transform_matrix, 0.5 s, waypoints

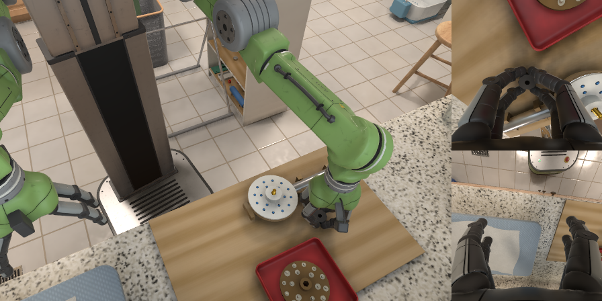R 441 -254 1043, 0 0 -100, 0 100 0, 126, tips 18 -74 147, 18 74 147, -18 74 147, -18 -74 147. L 620 206 885, 0 0 -100, -65 -76 0, 1, tips 19 8 147, 18 -9 147, -18 -9 148, -18 13 147. Camera 759 -141 1531, -50 34 -80, 56 83 1
right matrix: -1.000 0.000 -0.002 0.441 0.000 1.000 0.000 -0.254 0.002 0.000 -1.000 1.043; gripper: 0.126; thumb: 0.018 -0.074 0.147; index: 0.018 0.074 0.147; middle: -0.018 0.074 0.147; ring: -0.018 -0.074 0.147
left matrix: 0.763 -0.647 -0.001 0.620 -0.647 -0.763 0.002 0.206 -0.002 -0.001 -1.000 0.885; gripper: 0.001; thumb: 0.019 0.008 0.147; index: 0.018 -0.009 0.147; middle: -0.018 -0.009 0.148; ring: -0.018 0.013 0.147

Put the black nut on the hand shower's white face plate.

right matrix: -1.000 0.000 -0.001 0.441 0.000 1.000 0.000 -0.254 0.001 0.000 -1.000 1.043
left matrix: 0.769 -0.640 -0.003 0.620 -0.640 -0.769 0.002 0.206 -0.004 0.000 -1.000 0.899; gripper: 0.000; thumb: 0.018 -0.002 0.143; index: 0.018 0.005 0.141; middle: -0.018 0.005 0.141; ring: -0.018 -0.001 0.142
